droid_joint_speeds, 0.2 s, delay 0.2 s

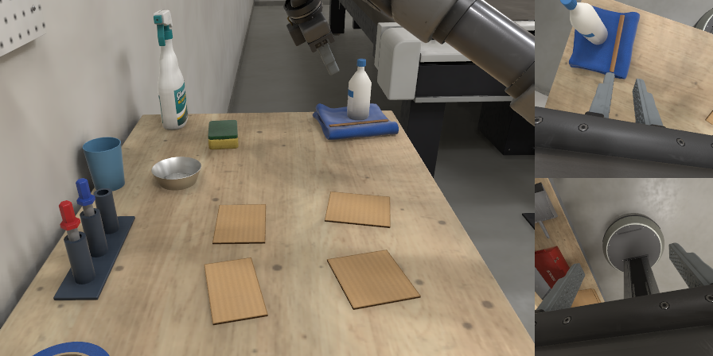R joints 157 -2 -123 109 -31 52 -150, 380 1 183, 0 0 -100, 0 -100 0, 110. L joints -32 130 22 59 -70 63 12, 530 576 184, 29 -41 -86, -96 -17 -23, 26. Torso joints 610. Camera -437 686 445, 88 2 -47, 1 -100 -2

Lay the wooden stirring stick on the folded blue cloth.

done
